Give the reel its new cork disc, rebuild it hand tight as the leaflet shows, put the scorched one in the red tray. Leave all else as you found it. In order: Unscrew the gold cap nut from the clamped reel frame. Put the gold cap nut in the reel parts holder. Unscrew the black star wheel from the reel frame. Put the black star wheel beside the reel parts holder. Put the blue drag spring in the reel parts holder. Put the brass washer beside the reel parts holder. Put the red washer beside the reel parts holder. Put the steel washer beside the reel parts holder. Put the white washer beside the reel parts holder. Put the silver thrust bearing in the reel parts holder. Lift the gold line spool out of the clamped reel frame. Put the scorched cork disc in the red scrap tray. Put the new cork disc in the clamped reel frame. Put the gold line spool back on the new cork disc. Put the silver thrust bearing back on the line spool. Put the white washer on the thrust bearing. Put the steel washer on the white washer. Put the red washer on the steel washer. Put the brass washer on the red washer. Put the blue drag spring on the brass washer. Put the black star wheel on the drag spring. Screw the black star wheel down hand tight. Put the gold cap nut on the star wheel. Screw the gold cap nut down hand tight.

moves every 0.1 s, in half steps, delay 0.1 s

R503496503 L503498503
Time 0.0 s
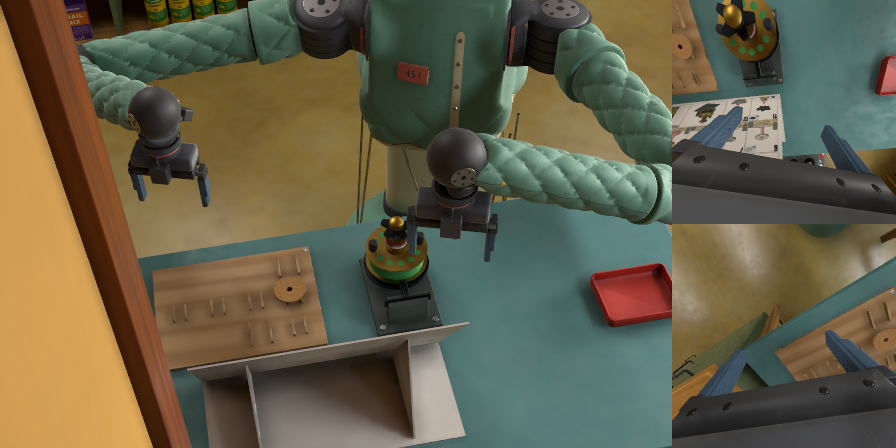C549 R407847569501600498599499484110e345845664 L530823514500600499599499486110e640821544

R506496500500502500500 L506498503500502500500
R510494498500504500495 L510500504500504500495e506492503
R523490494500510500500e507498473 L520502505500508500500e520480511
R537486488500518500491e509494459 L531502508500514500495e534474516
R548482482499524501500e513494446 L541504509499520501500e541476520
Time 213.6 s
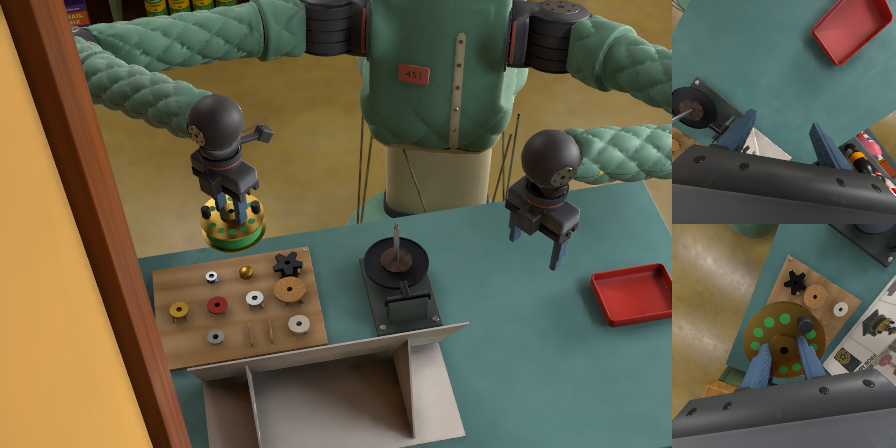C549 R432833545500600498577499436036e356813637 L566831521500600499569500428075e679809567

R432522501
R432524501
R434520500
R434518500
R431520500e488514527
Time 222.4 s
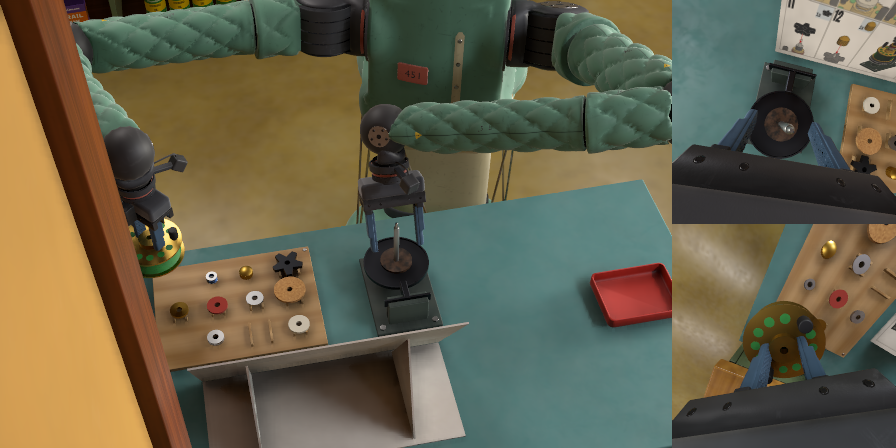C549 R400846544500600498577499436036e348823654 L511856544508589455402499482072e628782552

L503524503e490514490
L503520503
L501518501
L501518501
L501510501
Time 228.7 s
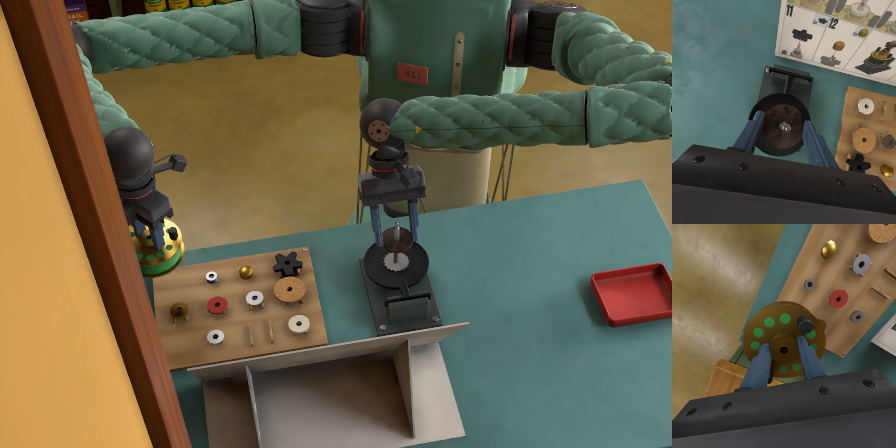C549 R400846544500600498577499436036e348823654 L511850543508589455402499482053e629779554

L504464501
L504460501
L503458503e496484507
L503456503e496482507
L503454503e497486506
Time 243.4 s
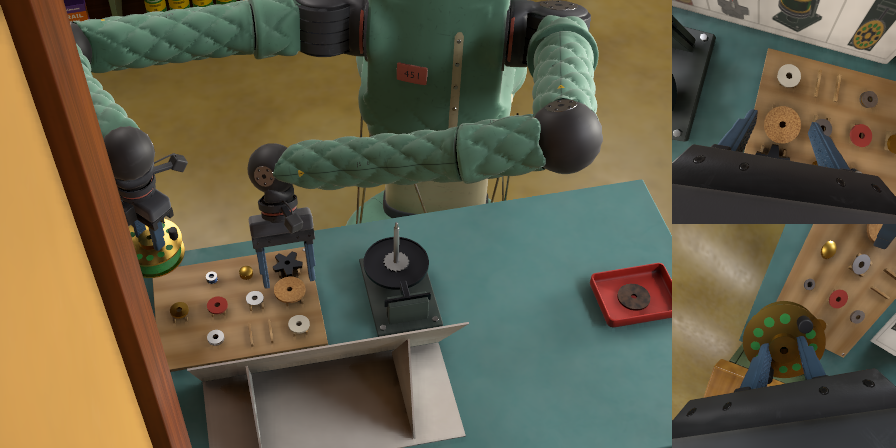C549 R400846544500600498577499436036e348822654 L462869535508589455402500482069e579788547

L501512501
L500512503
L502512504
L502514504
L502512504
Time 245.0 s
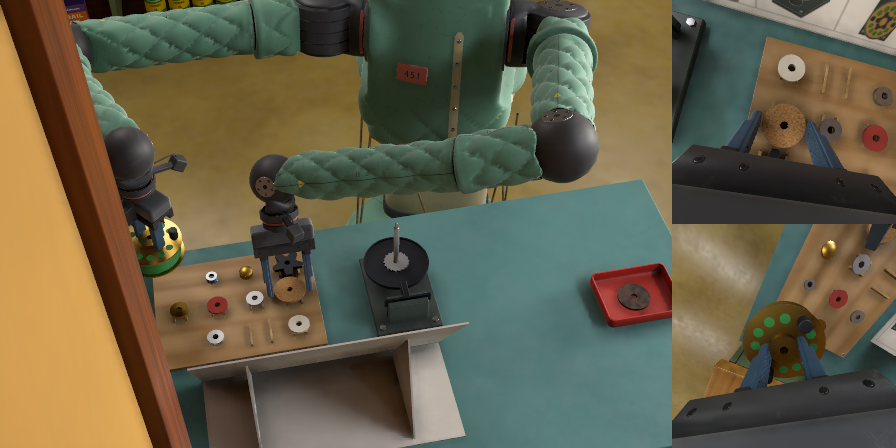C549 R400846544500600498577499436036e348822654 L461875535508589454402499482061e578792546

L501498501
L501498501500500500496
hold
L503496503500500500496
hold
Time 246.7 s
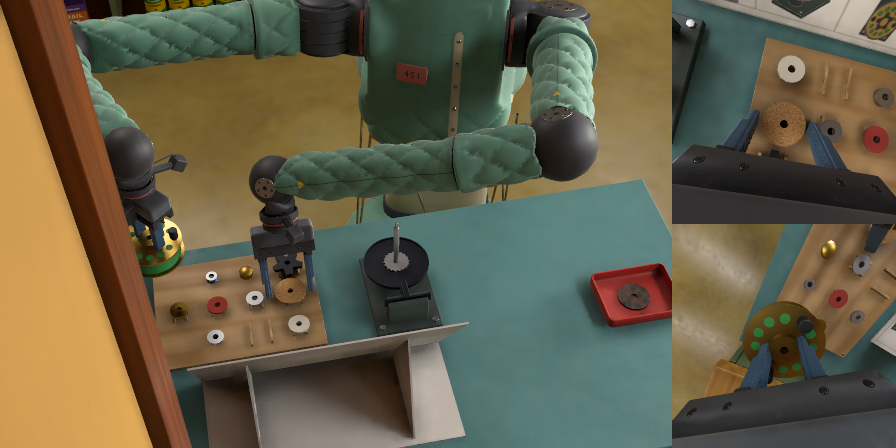C549 R400846544500600498577499436036e348822654 L462875534508589455402500482067e578791546

L503498497
hold
L501498501499500501497
hold
hold
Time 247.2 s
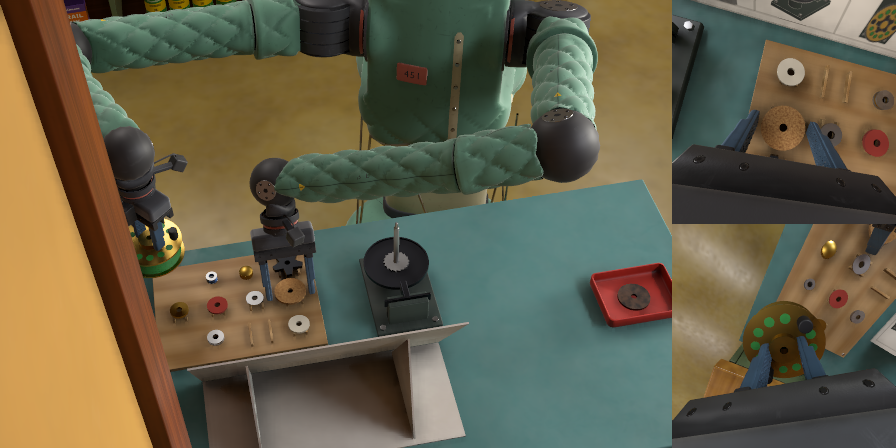C549 R400846544500600498577499436036e348822654 L462875533508589454402499482064e578792546

hold
L501496501500500500497
hold
L501496501500500500497
hold
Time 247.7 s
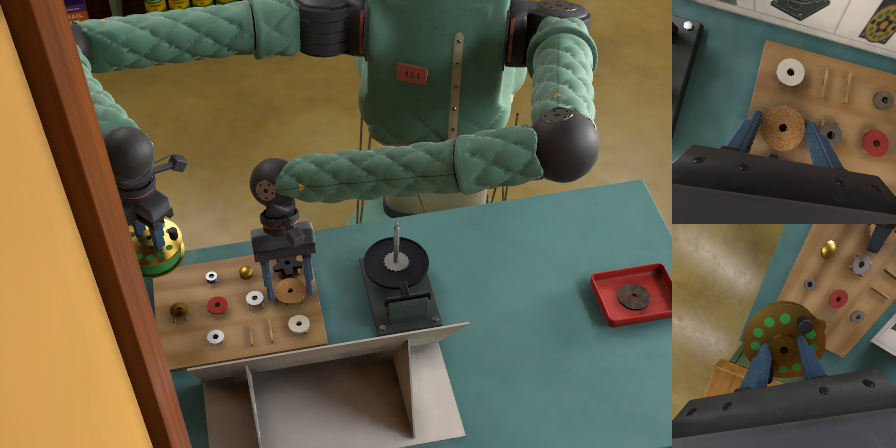C549 R400846544500600498577499436036e348822654 L462875533508589454402499482058e578792546

L503496503500500500497
hold
L501496501500500500497
hold
L501498501500500500497
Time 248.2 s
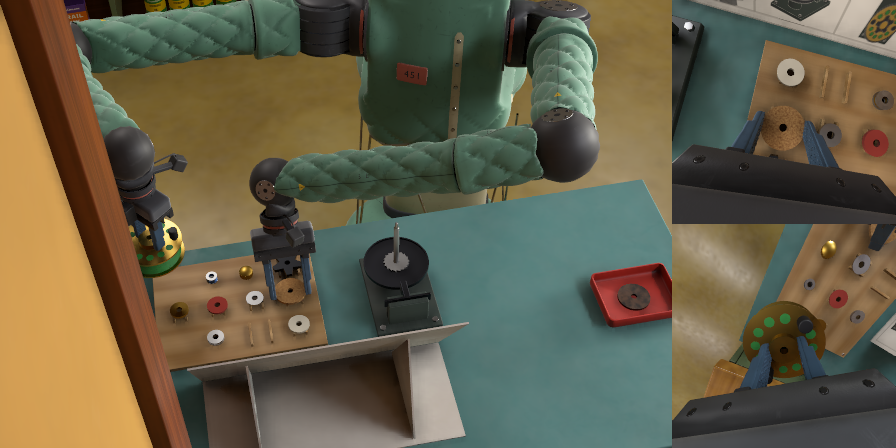C549 R400846544500600498577499436036e348822654 L461875533508589454402500482053e578792546

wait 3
L504492501
L504488501
L501480501
L501474501
L501464501
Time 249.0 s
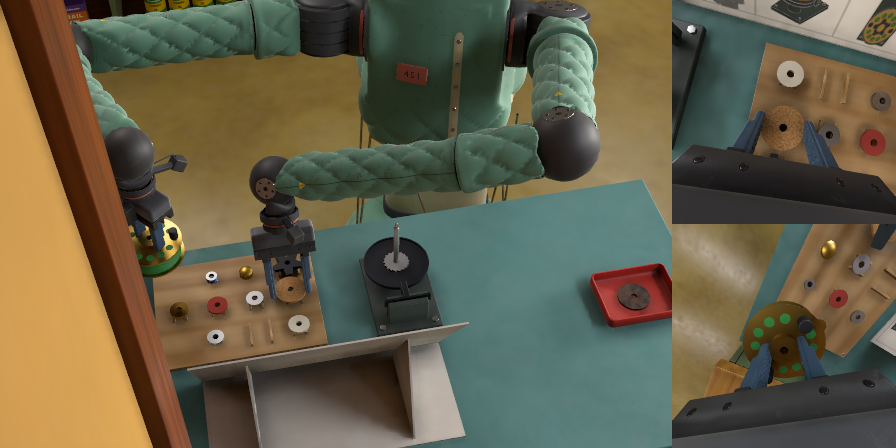C549 R400846544500600498577499436036e348822654 L462872533508589454402499482053e578790546

L503456500
L503452500e497486506
L501450501e497482506
L501448501e496486507
L501446501e496486507
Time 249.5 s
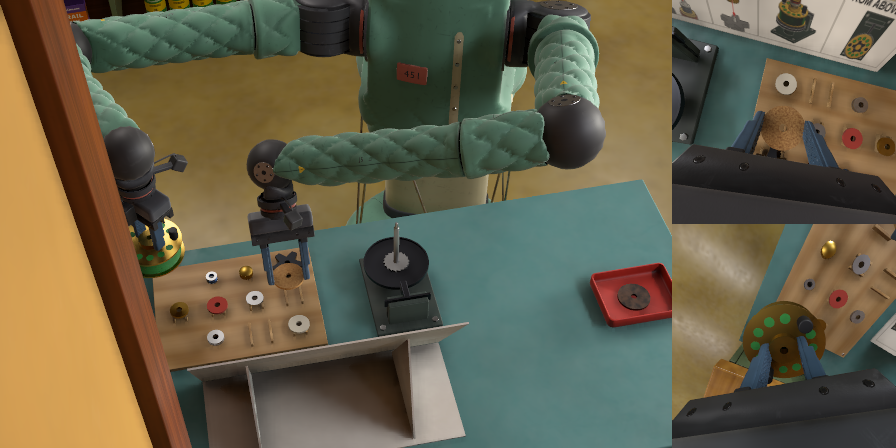C549 R400846544500600498577499436036e348822654 L461861533508589454402499482053e580784549

L501446501
L503444503
L504450504
L504448501
L507448501e499486507
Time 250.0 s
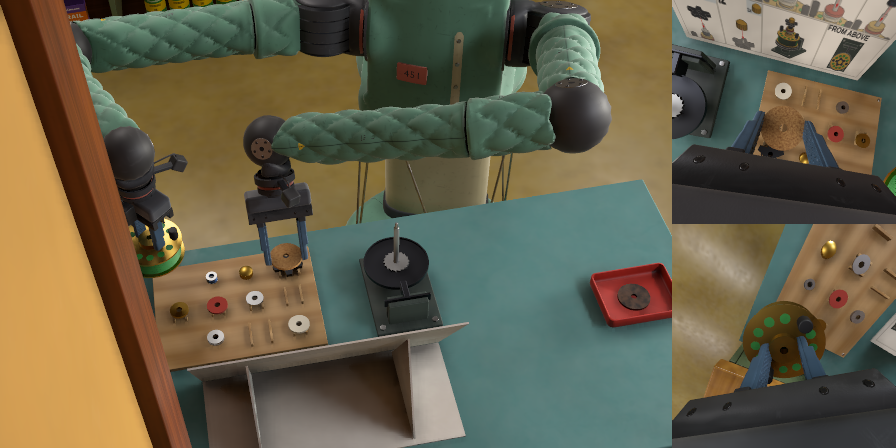C549 R400846544500600498577499436036e348822654 L462846533508589454402500482053e582778551

L510448501e500484508
L516448504e507486507
L524450507e514488505
L540454510e528488502
L554462513e541490501
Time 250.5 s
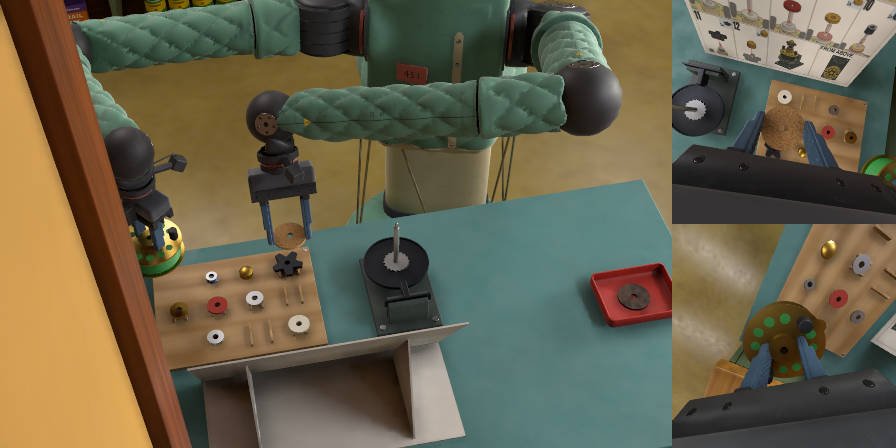C549 R400846544500600498577499436036e348822654 L466834534508589454402499482053e588771554

L564472517e548494502
L567482520e552498500
L568490518e555502500
L568496516e554506499
L570500514e555510497
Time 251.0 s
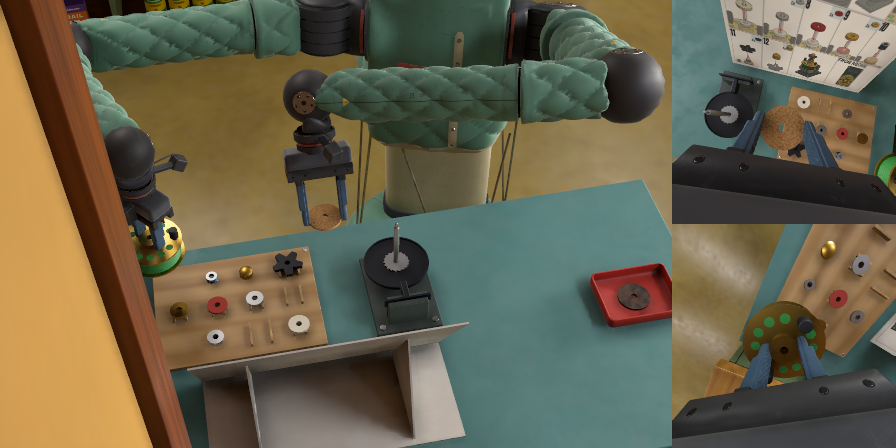C549 R400846544500600498577499436036e348822654 L485829538508589454402499482053e606769555

L570498514e555508500
L571498515e558508503
L574496518e561510506
L575500517e564512506
L570506514e557516504
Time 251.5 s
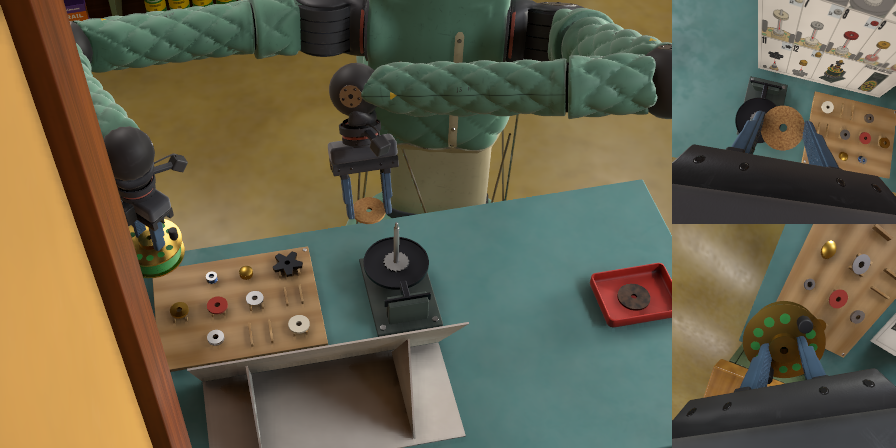C549 R400846544500600498577499436036e348822654 L504829542508589454402499482053e625769558

L550520509e537520496
L524532504e513522490
L506532503
L500524503
L502514504
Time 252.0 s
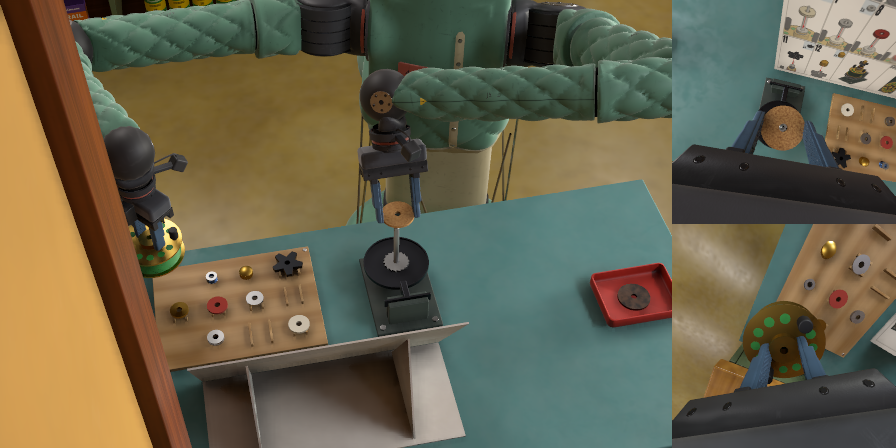C549 R400846544500600498577499436036e348822654 L511836543508589454402500482053e630773557

L503508503
hold
hold
hold
hold
hold
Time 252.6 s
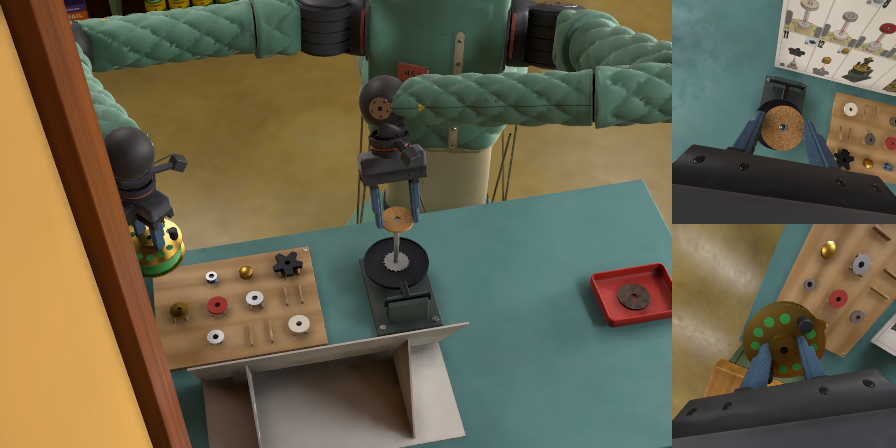C549 R400846544500600498577499436036e348822654 L511838543508589454402500482053e630774557

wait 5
L503498503
L503500503
L503504503
L503506503
L503508503
L501510501
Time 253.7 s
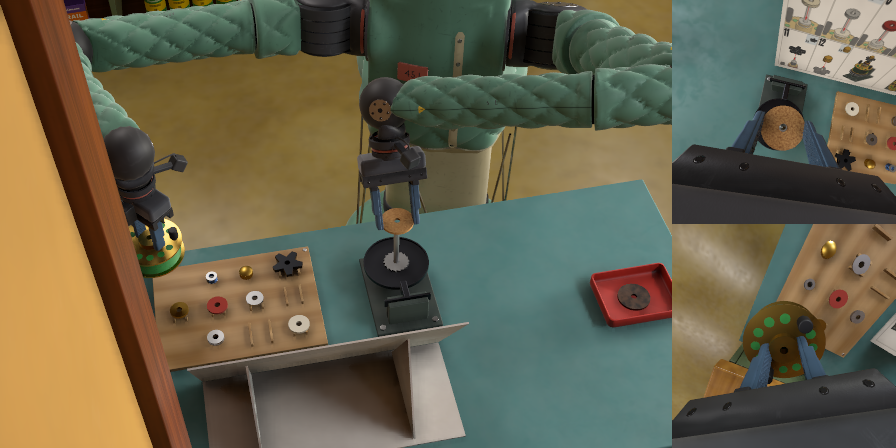C549 R400846544500600498577499436036e348822654 L511840543508589454402500482053e630775556

L501512501
L501512501
L503510503
L503510503
L504510501
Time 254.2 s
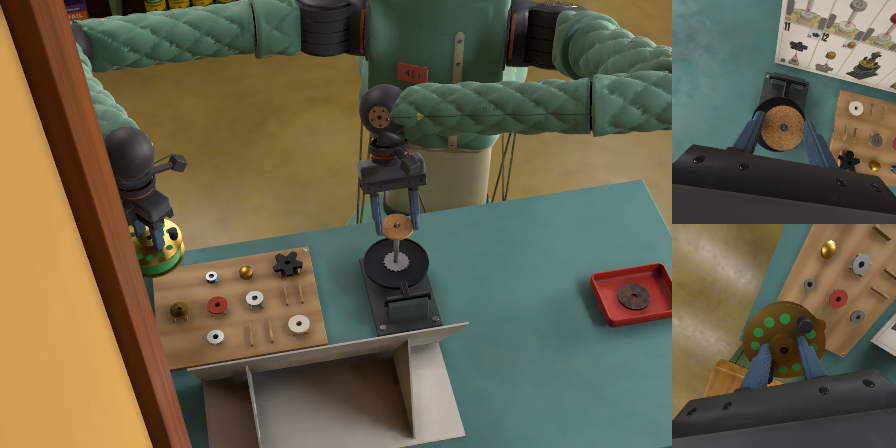C549 R400846544500600498577499436036e348822654 L511844543508589454402499482053e630777555

L504510501
L504512501
L503514503
L503514503e491508495
L503510503e491506495
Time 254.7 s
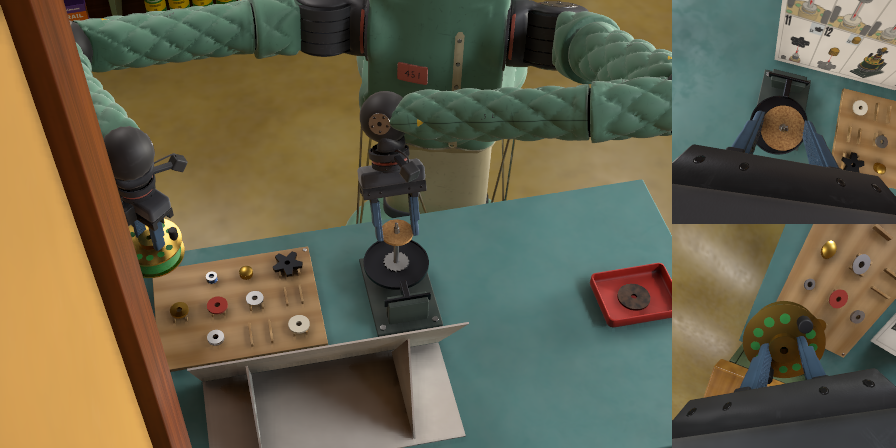C549 R400846544500600498577499436036e348822654 L511848543508589454402499482053e629778554

L503508503
L503508503
L503506503
hold
hold
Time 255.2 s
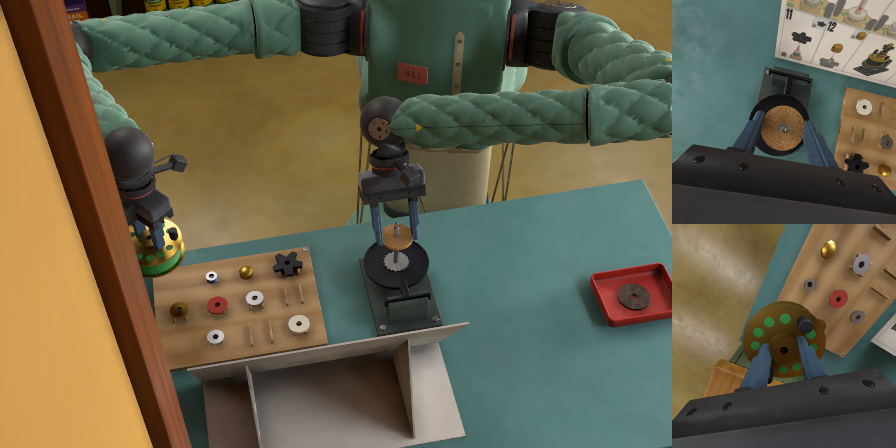C549 R400846544500600498577499436036e348822654 L511850543508589454402499482053e629779554

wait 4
L504500501
L504502501
L504508501
L504514501
L503520500
L501522501
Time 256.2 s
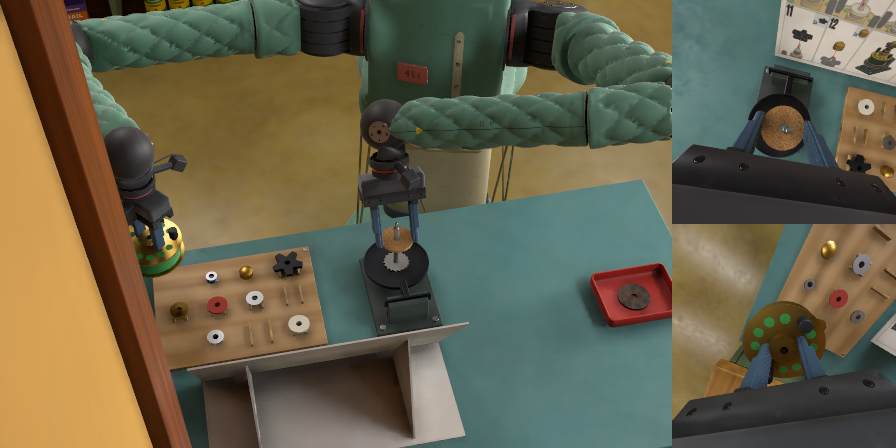C549 R400846544500600498577499436036e348822654 L511853543508589454402499482053e629781553

L501522501
L503520503
L503520503
L501522501
L501522501
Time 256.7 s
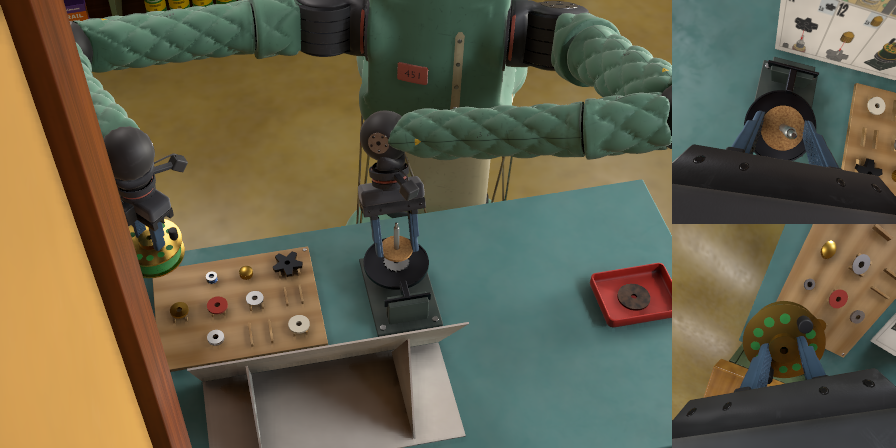C549 R400846544500600498577499436036e348822654 L511860543508589454402500482053e627784551

L503520503e491514492
L503520503e491512492
L503516503
L501510501
hold
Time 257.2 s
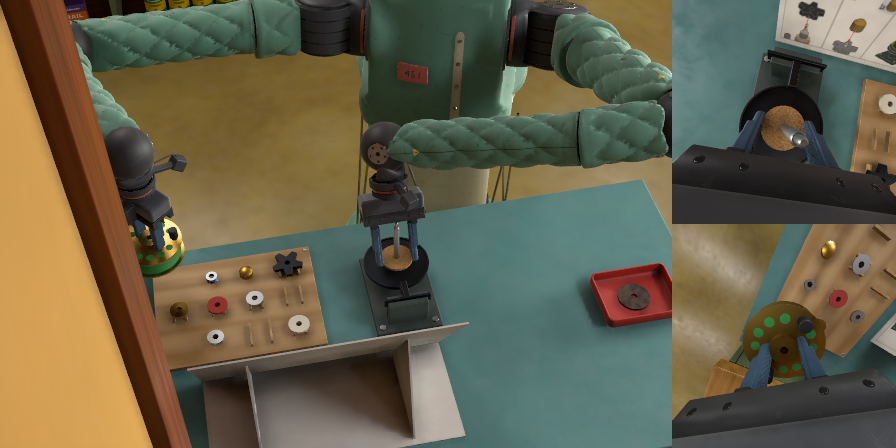C549 R400846544500600498577499436036e348822654 L511866543508589454402500482053e626786550

hold
L503498503
L504498501
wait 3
L503496503500500500517
hold
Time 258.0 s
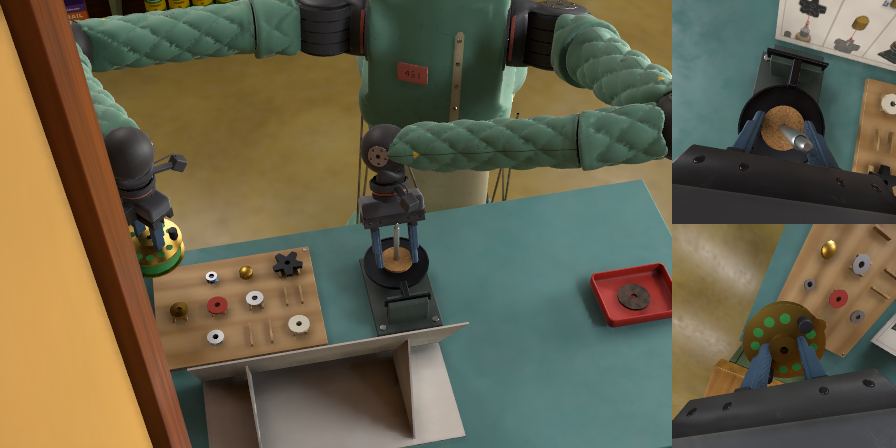C549 R400846544500600498577499436036e348822654 L511866543508589455402500482069e627786550

hold
hold
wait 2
L503494500
L504492501
L503486503
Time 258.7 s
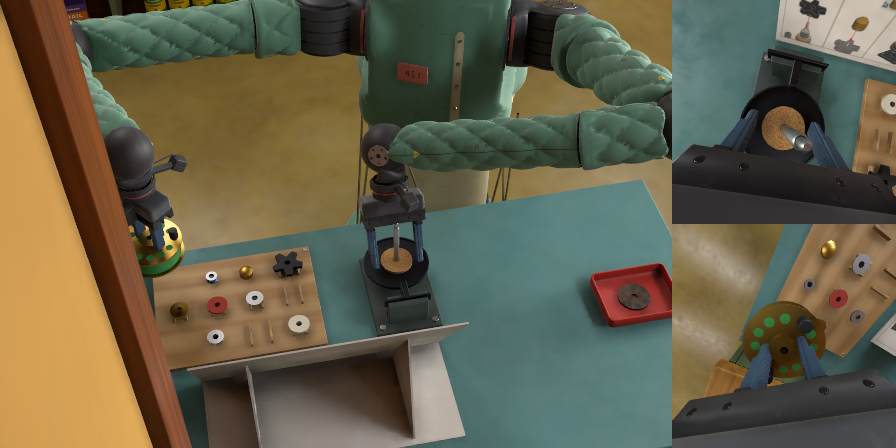C549 R400846544500600498577499436036e348822654 L511865543508589455402500482070e627786550

L500482503
L501474501
L504468501500500500504
L504460501
L501456501
